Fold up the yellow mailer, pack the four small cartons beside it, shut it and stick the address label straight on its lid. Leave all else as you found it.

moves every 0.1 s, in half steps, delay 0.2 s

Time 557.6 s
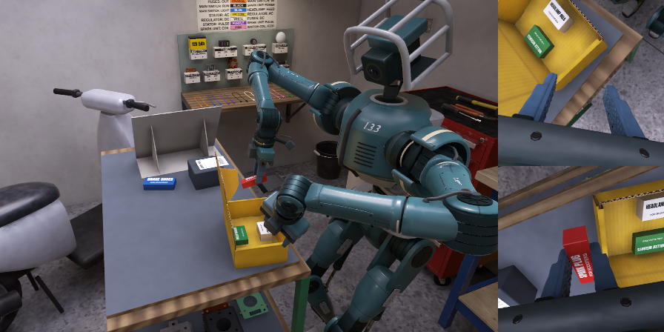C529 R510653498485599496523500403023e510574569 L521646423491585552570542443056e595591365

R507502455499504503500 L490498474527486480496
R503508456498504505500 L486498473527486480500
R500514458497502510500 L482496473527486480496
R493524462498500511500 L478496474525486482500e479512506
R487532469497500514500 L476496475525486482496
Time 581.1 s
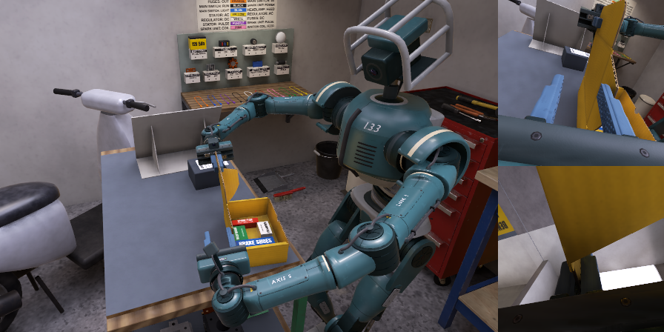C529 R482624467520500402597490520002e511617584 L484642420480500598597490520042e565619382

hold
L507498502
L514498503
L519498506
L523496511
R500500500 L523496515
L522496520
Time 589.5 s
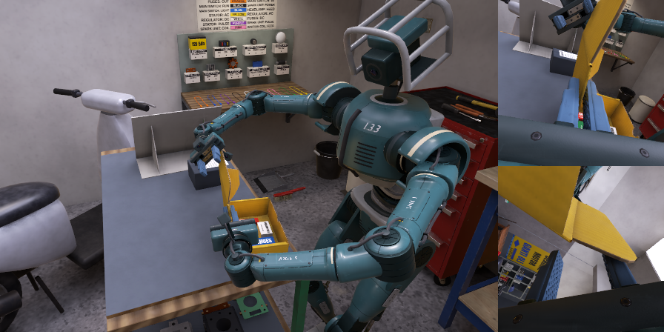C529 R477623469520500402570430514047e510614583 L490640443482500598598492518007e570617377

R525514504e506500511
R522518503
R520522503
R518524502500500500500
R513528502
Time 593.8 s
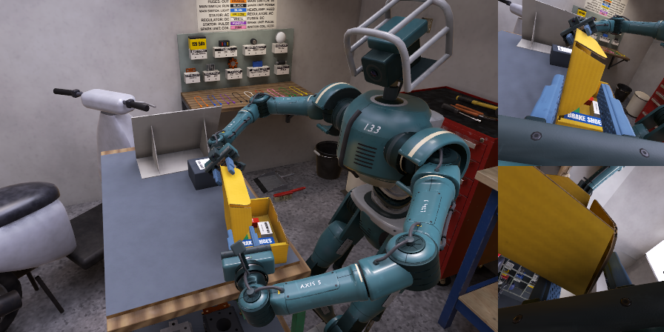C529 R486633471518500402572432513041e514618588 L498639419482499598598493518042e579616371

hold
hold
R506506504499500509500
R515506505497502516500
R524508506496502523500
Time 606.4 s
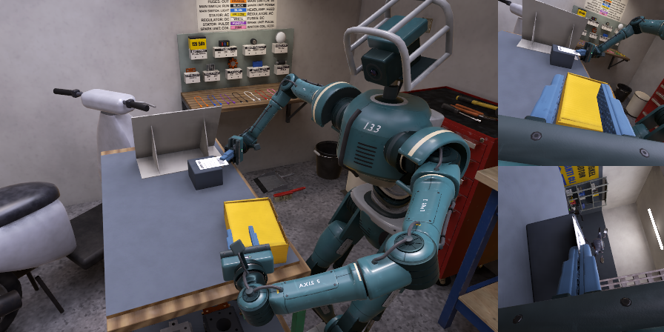C529 R475665557452499412500400501000e548607617 L498639420482499598598493518042e578616372

hold
hold
hold
R503500501
R505498502
R508496504
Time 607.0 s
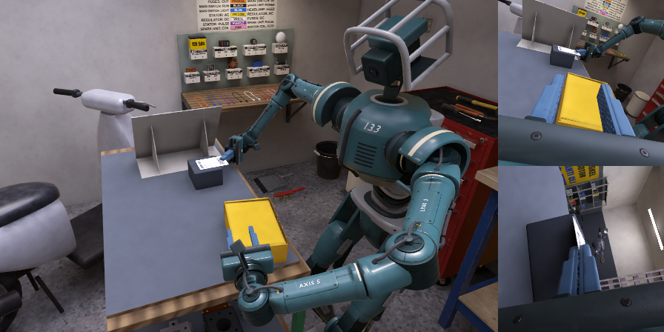C529 R475665557452499412500400501000e548607617 L498639420482499598598493518042e578616372

R510494503
R512496504
R512496504
R510494505
R510496505
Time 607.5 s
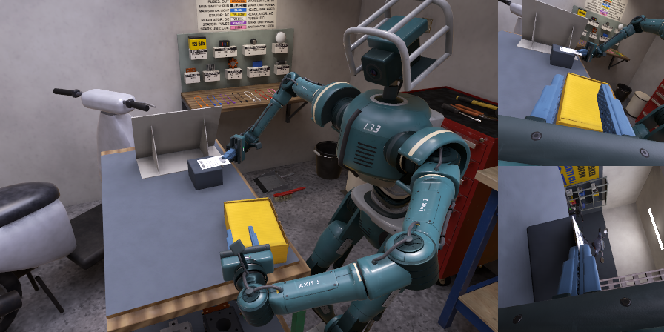C529 R478664558452500412500400501000e549604618 L498639420482499598598493518042e578616372

R510496503
hold
R503498501
hold
R500500500
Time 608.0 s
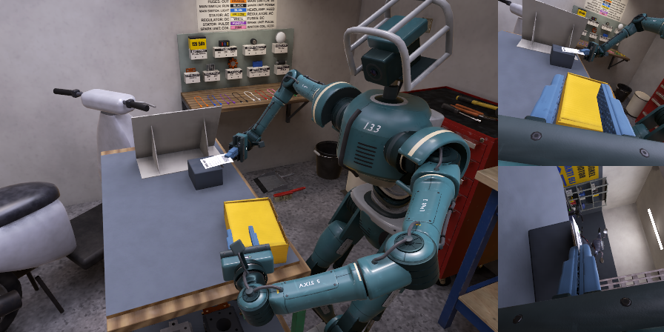C529 R480663558452499412500400501000e550603618 L498639420482499598598493518042e578616372

hold
hold
R500490500e503492501 L500490500e500486500
R500474500e503474501 L500474500e500470500
R500458500e503460501 L500458500e502460499
R500452500e505454502 L500450500e504456499
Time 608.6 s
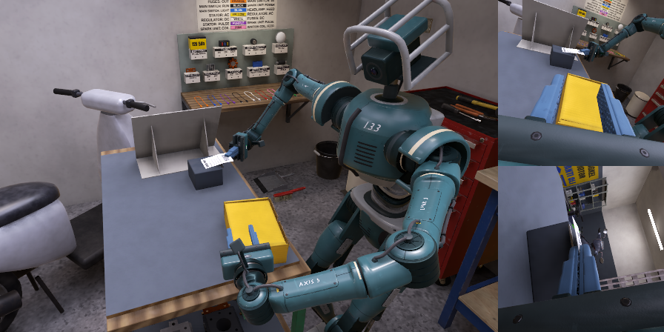C529 R480660558452499412500400501000e550600618 L498637420482499598598492518042e578612372

R500452500e504454501 L500450500e502456499
R500454500e500454500 L500454500e500454500
R500464500e497460499 L500466500e498460501
R500480500e496474499 L500480500e497472503
hold
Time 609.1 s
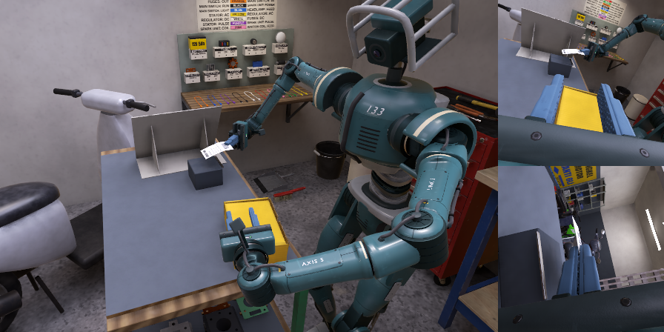C529 R480647558452500412500400500000e551588618 L498624420482500598598493518042e578600371

hold
hold
hold
hold
R506500487 L501502502494500500500
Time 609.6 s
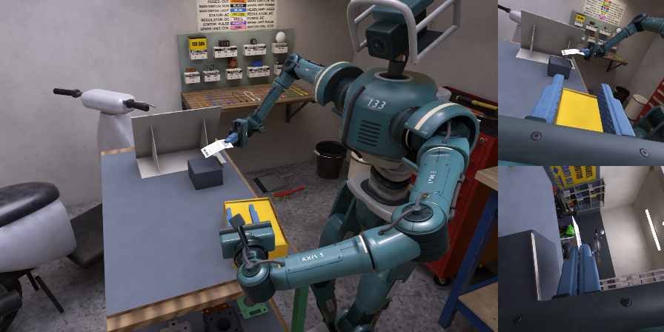C529 R480647558452500412500400501000e550587618 L498623420482499598598493517042e578599372

R513500470502502499500 L504506505485502499500
R519500457 L507510508478504499500
R523498447501502497500 L507512512474502499460
R524500442 L506514517472502499460
R524500442499502498500 L506514517472504499462
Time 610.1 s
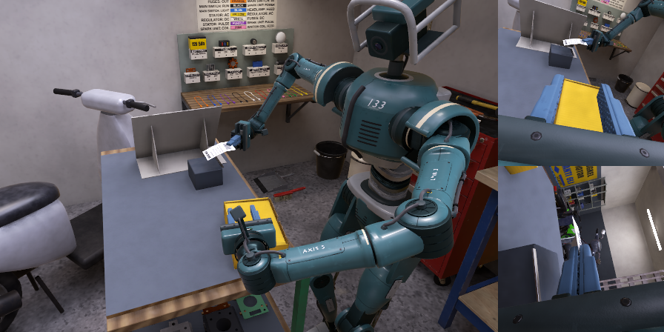C529 R484646549451501413499400500000e551586618 L499625422484514598598494517038e579595370

R526502442499504498500 L504516518471504498500
R526502442501504497500 L504514518471504498500
R524500442 L505514519474504499500
R524500442501502497500 L504514522474504499500
R523502441 L502514523471504498500
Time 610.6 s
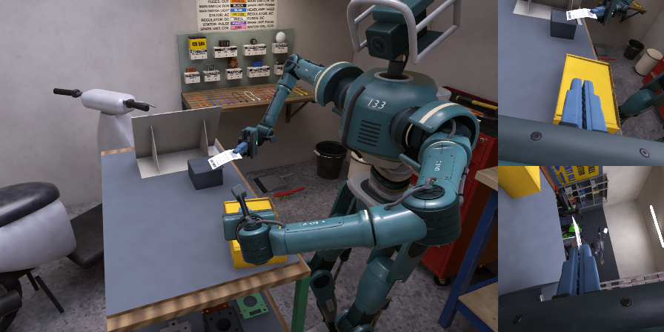C529 R491647533449502414497400500000e550588618 L500629427488539591599497514000e579587370

R525502440499502498500 L500514523471504498500
R526500442499502498500 L500514523472504499500
R524500442502502499500 L502514523472504499500
R524500442501504497500 L501514525472504499500
R526500442501504497500 L499516526472502499500
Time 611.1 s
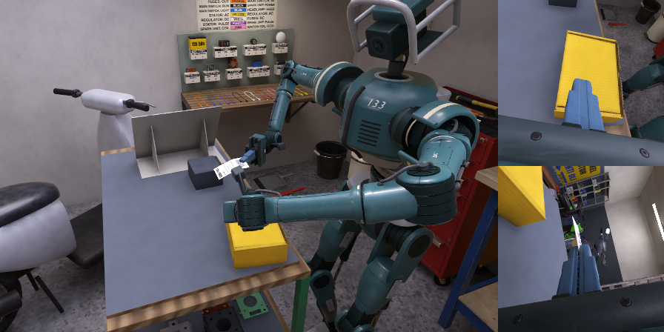C529 R497647517447503415495400499000e546595616 L501633433492562578599499511000e575578373

R526502444501504497500 L499516526471502498500
R524504444501504497500 L499514526473504497500e472456534
R524504444501506497500 L498514529474504499500
R524504444501506496500 L496514531472504499500
R524504442501504496500 L495514534472504499500
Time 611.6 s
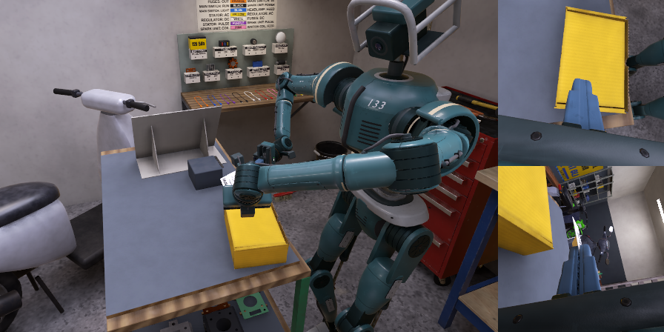C529 R504648501443505418492400499000e541607611 L500638440495580559600500508000e568568381

R521506441501504497500 L497514537471504498500
R519506442503506497500e475556454 L493514541472502499500
R519506440 L492514541472502499500
R516506439501504497500 L492514541472504499500
R514508440 L492514541474504499500e465488568
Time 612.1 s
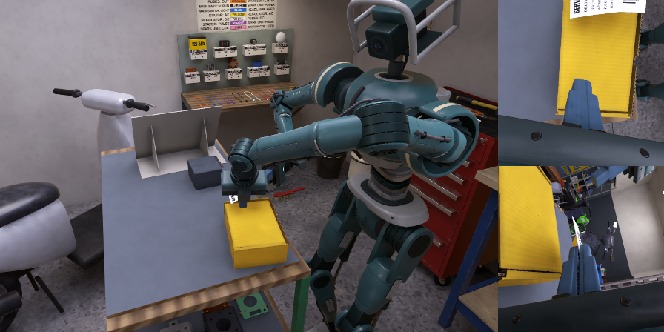C529 R510649485440508421489401498000e535623600 L499642451497593536600501505000e558558397

R514508440501504497500 L492514543474504499500e467500567
R513510442501504497500e474538435 L490512544474504499500
R509508454501502497500e466516442 L492508537478502499500
R506504470499502498500e472504457 L496506525485502499500
R503504484 L498504513
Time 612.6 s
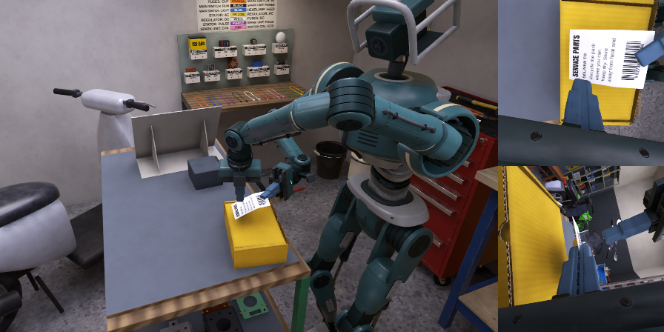C529 R514651469437510423487401498000e529635583 L496645462500599512600500501000e550555416

L499500504498500501500
R500500500
hold
L500502500
R500504500 L500506500
R500508500 L499512498
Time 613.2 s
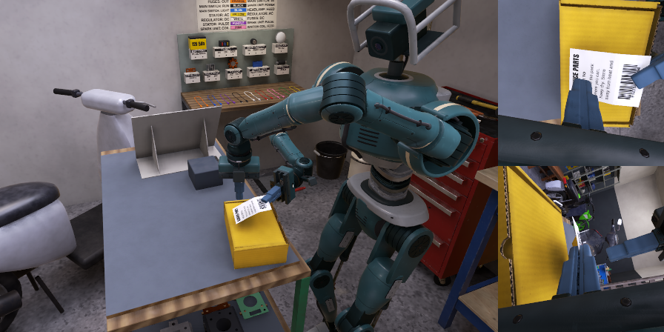C529 R514652467437510423486401498000e527635580 L496646464500600509600500501000e549555419

R500514500 L499516498e494518494
R500520500 L500520500
R502520499 L500522500e493522492
R504518501 L500522500
R504518501 L500522500
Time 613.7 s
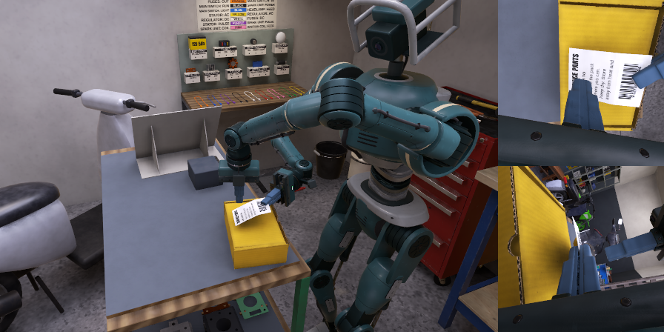C529 R514655467437510423486401498000e528636580 L496650464500600509600500500000e548559418

R507518502 L500524500
R507520502 L498524501
R506520500 L500522500
R504514501 L500516500
R503508501 L500512500
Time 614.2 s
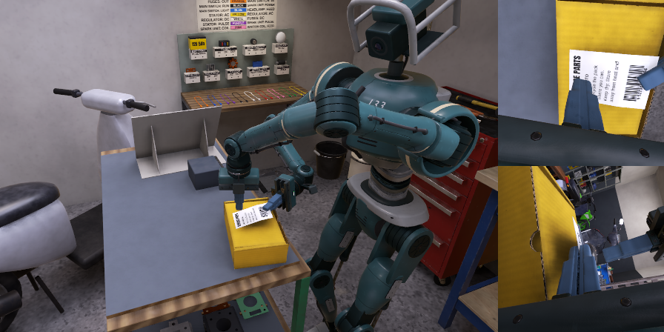C529 R516661467437510423486401498000e530638580 L496656464500600509600500501000e546563418

R501506502
R500502500
hold
hold
hold
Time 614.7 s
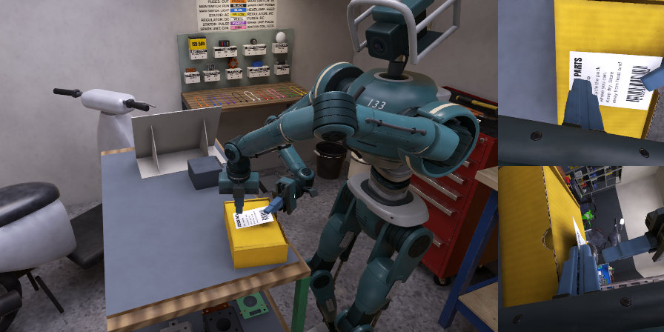C529 R516663467437510423486401498000e530639580 L496658464500600509600500501000e546564418

L502512499e497514492
L503524501
L503528501e494526494
L503526501
L502518499
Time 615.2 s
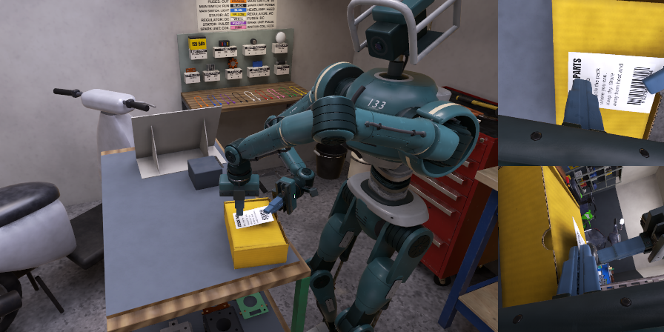C529 R516662467437510423486401498000e530639580 L496662464500600509600500501000e545568417

L502512499
L500510500
L500508500
L500506500
hold
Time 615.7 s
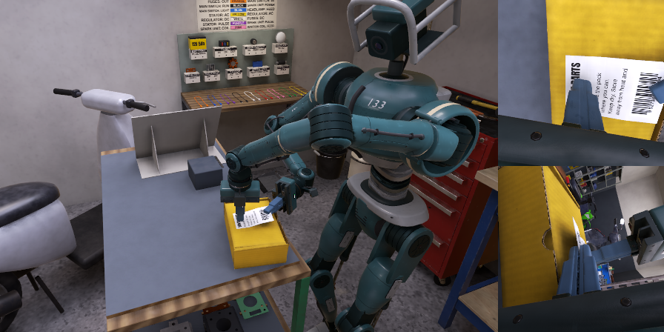C529 R516662467437510423486401498000e530638580 L497666464500600509600500501000e544570417

hold
R500496500500500500514
R500494500500500500508
hold
R501498502
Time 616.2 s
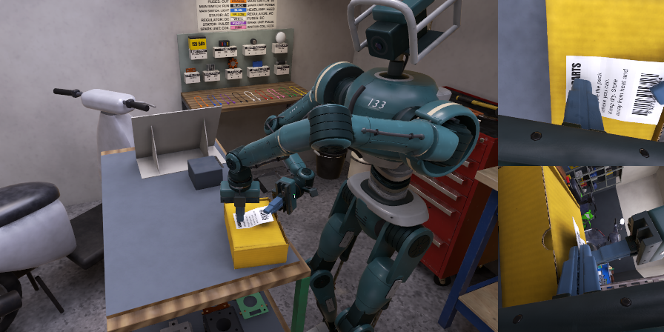C529 R516662467437511423486401498006e530638580 L497666464500600509600500501000e544570417

R508498505
R516498509
R521498511
R522496513
R519496512
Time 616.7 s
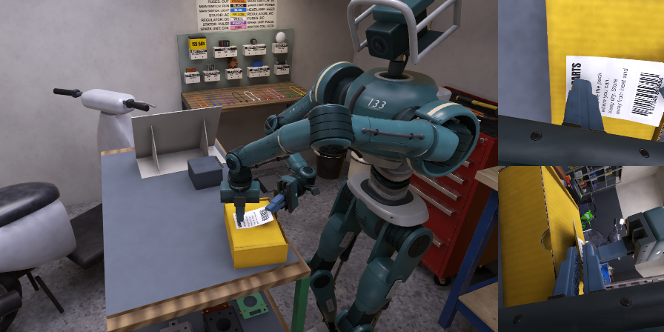C529 R519661469437511423486401498007e531638581 L497666464500600509600500501000e544570417

R518498515
R514494522
R509490531
R507488544500498500500
R505484556500496500500
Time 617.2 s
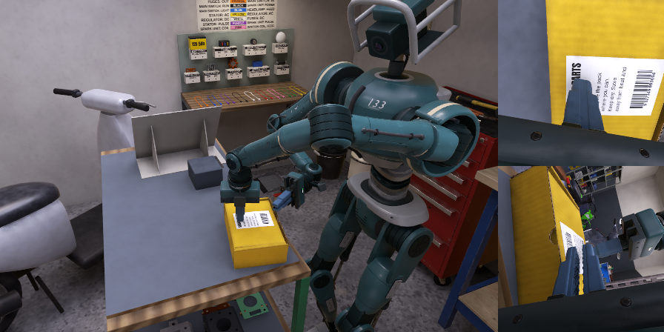C529 R524660474437511423486401498007e534637586 L497666464500600509600500501000e544570417

R500482559500494500500
R494482560500490500500
R490484559500488500500
R485484559500488500540
R481484558500488500540
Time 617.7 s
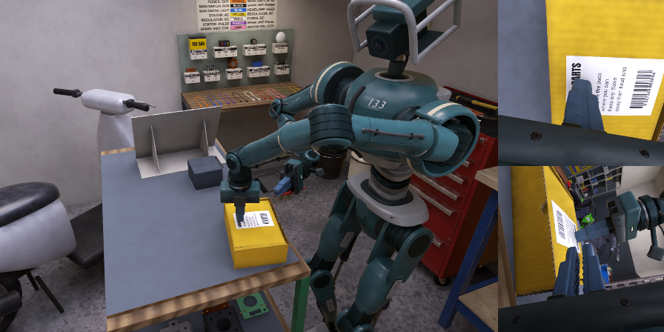C529 R524655490442511420486401497007e537620603 L497666464500600509600500501000e544570417

R476484556500488500540
R470488553500488500535
R465490551498490501500
R470492541498492501500
R480494526500494500500
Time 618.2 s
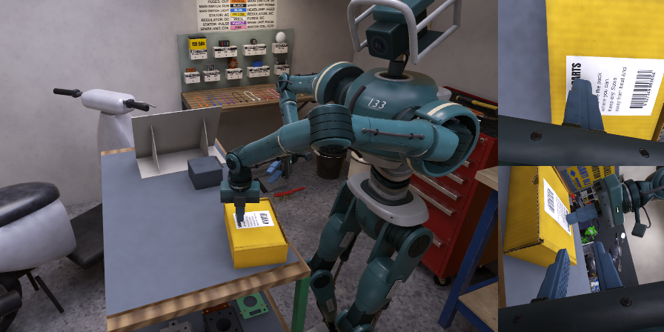C529 R518651505451511414487401495038e544599614 L497666464499600509600500501000e544570417

R488498513
hold
hold
hold
hold
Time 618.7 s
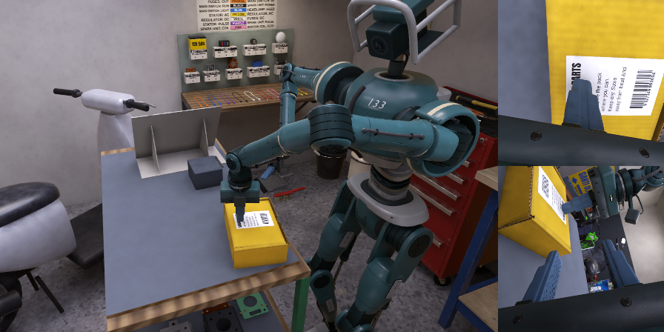C529 R514650510454511412487401495051e546595616 L497666464500600509600500501000e544570417

L504494501
L511484502
L518486504
L525494504
L527500503
L525500504
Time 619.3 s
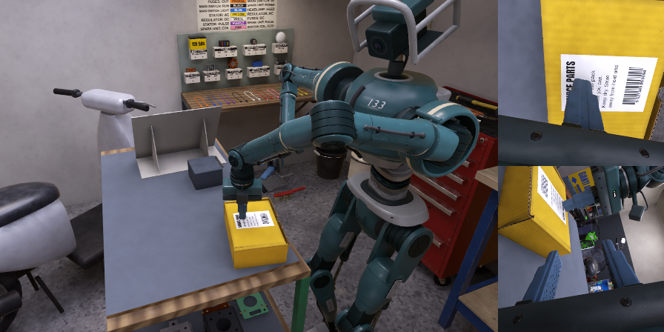C529 R514650510454511412487401495051e546596616 L500664465500600509600500501000e545567416

L524506506
L521510505
L513510502
L504508501
L500508500
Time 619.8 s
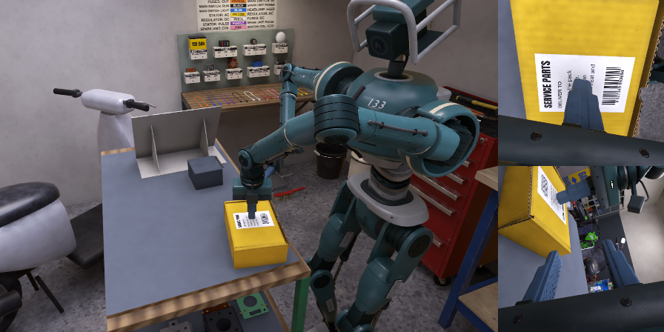C529 R514650510454511412487401495051e546596616 L506665466500600509600500501000e546565416

L500508500
hold
hold
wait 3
L504494501
L511484502
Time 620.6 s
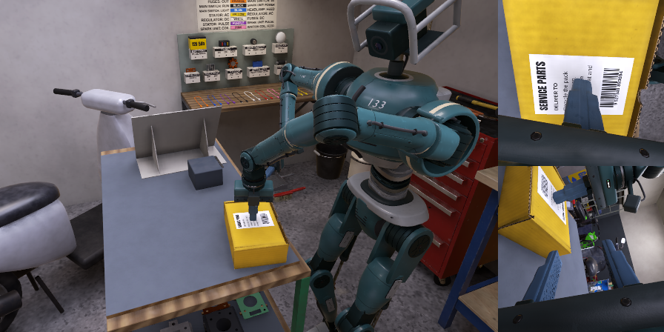C529 R514650510454511412487401495051e546596616 L506666466499600509600501501000e546565416

L518484504
L525494504
L525500504
L525502506
L525506506
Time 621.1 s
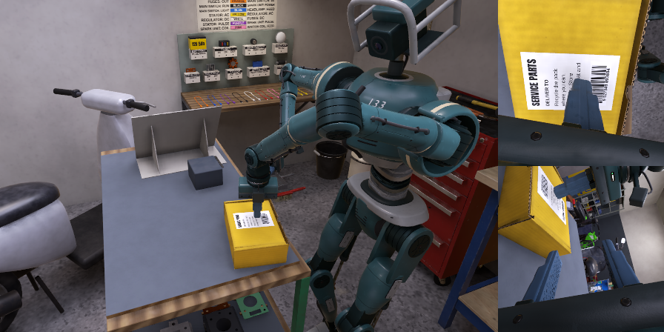C529 R514650510454511412487401495051e546596616 L511664466500600509600500501000e547561416

L523510504
L511510502
L502508499e499510496
L500508500
L500508500
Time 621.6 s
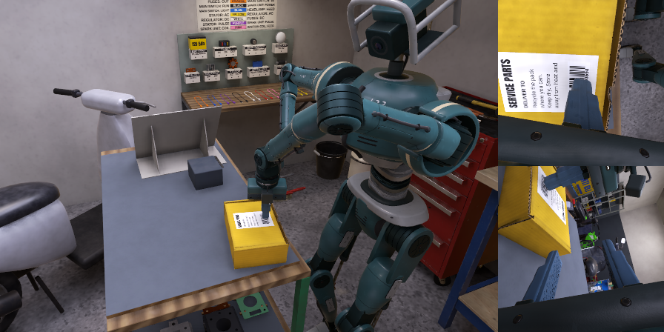C529 R514650510454511412487401495051e546596616 L516666468500600509600500501000e547561416

hold
hold
hold
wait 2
L500490500
L500476500500500500540
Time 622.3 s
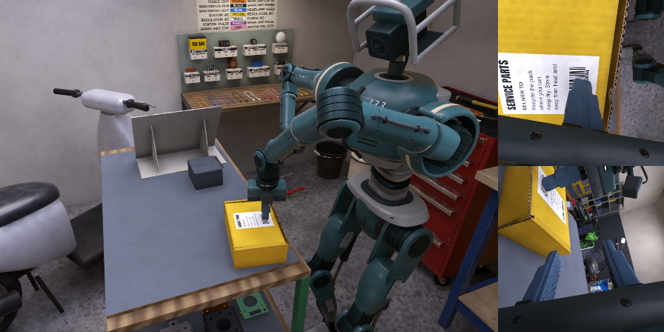C529 R514650510454511412487401495051e546596616 L516666468500600509600500501000e547561416

L500458500502500499540
L499448498504500499540
L496446495506500500540
L495446491506500500540
L493448486506500500540
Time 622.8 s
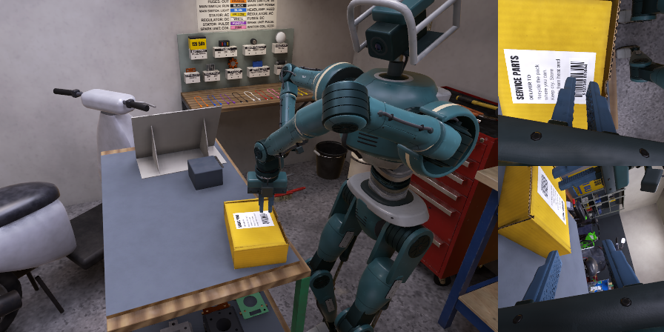C529 R514650510454511412487401495051e546596616 L515657467500599511600500501024e551556412

L491450480508500499540
L489454474508500499539
L485456471506500500500
L483458470506500500500
L481460466506500500500
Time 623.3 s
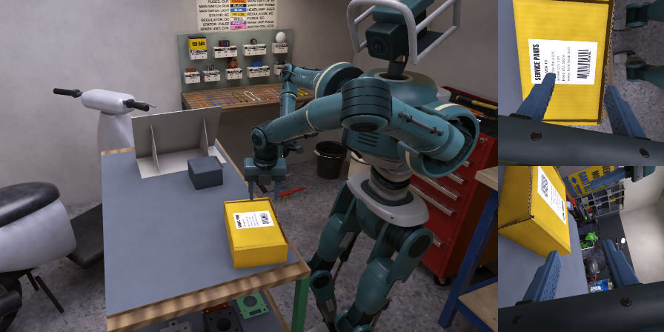C529 R514650510454511412487401495051e546596616 L513643462500598518600500501069e558553402

L483462464506500500500
L483464466506500500500
L485474471
L489484481503500501500
L495492491
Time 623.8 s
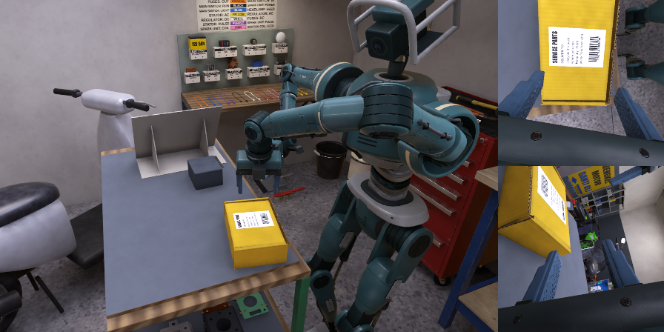C529 R514650510454511412487401495051e546596616 L508632453500597524600500501085e563553394

hold
L500500500
hold
hold
hold
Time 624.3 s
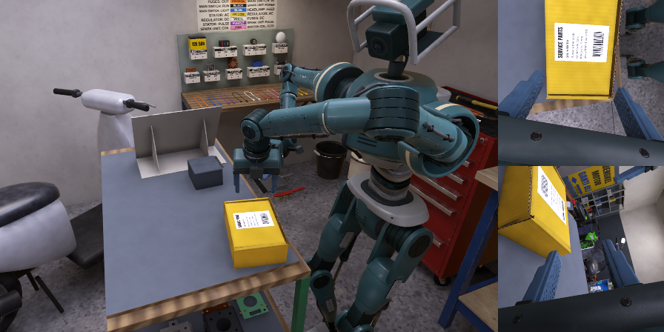C529 R514650510454511412487401495051e546596616 L507631451499597524600500501085e564553394

hold
hold
hold
hold
hold
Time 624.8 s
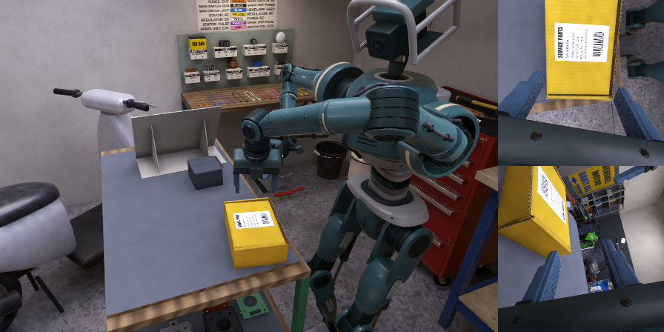C529 R514650510454511412487401495051e546596616 L507631451499597524600500501085e564553394

done
